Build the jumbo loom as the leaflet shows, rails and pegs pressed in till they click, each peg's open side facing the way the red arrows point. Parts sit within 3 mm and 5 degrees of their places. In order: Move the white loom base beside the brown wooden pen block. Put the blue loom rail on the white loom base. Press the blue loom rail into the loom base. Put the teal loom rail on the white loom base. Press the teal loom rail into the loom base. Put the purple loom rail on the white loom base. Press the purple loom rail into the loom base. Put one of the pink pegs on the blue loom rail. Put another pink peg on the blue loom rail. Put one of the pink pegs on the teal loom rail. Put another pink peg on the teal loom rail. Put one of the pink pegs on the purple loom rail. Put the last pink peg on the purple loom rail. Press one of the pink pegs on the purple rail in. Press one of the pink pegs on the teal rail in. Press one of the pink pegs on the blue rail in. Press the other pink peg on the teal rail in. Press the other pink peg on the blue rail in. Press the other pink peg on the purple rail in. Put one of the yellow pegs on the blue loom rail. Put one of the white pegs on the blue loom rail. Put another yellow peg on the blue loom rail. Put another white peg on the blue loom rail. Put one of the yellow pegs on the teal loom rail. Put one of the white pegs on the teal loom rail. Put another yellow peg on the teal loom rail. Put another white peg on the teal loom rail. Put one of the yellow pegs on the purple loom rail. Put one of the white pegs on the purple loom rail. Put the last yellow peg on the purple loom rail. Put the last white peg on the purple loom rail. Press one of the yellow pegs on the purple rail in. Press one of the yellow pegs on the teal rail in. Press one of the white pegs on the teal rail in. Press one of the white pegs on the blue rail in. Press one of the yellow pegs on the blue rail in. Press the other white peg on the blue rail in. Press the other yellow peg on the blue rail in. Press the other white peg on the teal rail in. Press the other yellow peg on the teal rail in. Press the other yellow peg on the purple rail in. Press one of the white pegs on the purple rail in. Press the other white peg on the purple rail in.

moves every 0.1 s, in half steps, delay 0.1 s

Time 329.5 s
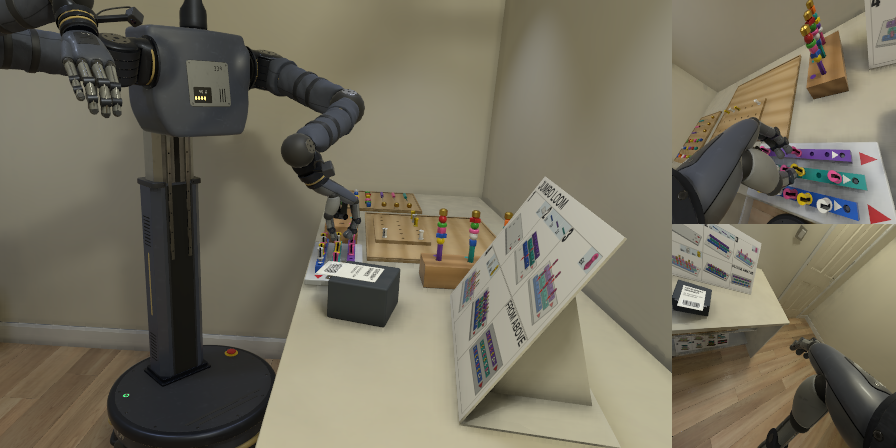C516 R400518471500600500559500419096t515470613i521623613m504624614r487624610l471618591e308488506 L507585533502600500414502449022t514472624i524435625m507435625r490459563l478460558e507516594

L575500569498472501500e542496558
L580500572500470500500r500501501l500501501e539492558
L581498569500470500500r500501501e535492559
L578496569500470500500e531494557
L576496570500470500500l501500500e527494555
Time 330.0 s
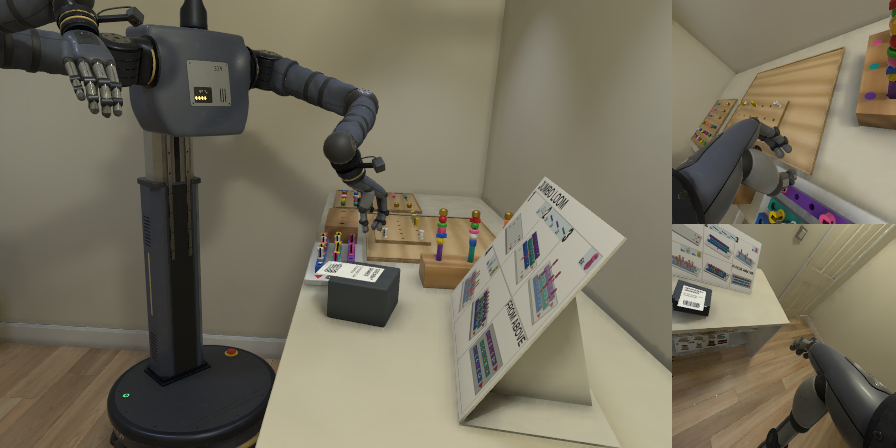C516 R400518472500600500559500419096t515470613i521623613m504624614r487624610l471618591e308488506 L526584551501600500431501428023t514472624i523434625m506434625r490460566l478461560e517515609

L575498571501470502500e523494553
L576500573500470500500e520496553
L576502573500470500500e518494549
L573502570500470500500
L569504563500472500500
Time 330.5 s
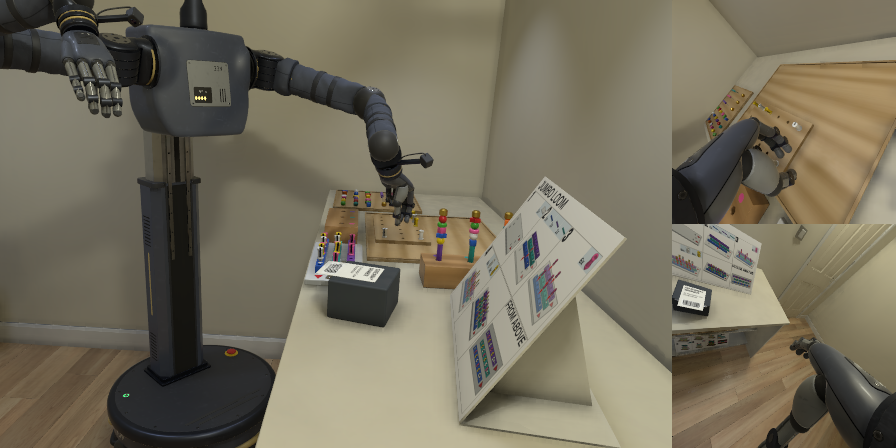C516 R400518472500600500559500419096t515470613i521623613m504624614r487624610l471618591e308488506 L546584571500600500453500412023t514472624i523434625m506434625r490460566l479461560e523514624

L561512554500474500500
L546526540500476500500
L529540525500478500500
L514544509500484500500
L504538499499488498500
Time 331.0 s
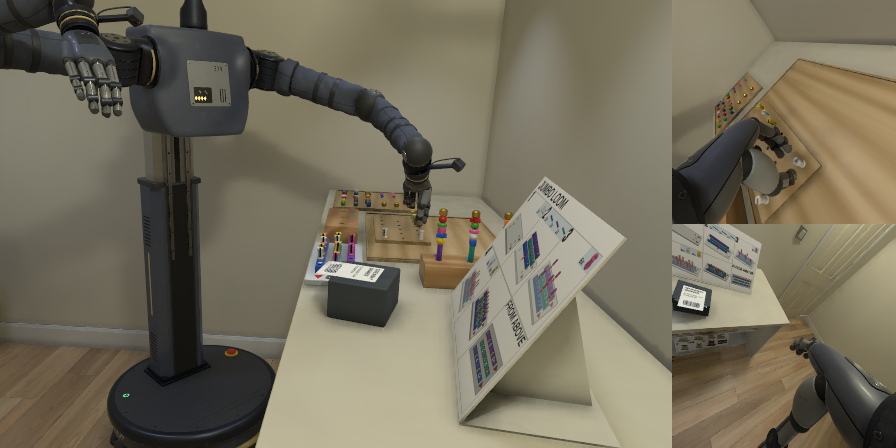C516 R400518472500600500559500419096t515470613i521623613m504624614r487624610l471618591e308489506 L560589584500600500476500403023t514472624i523434625m506434625r490460566l479461560e524516628

L500520497
hold
L500500500
hold
hold
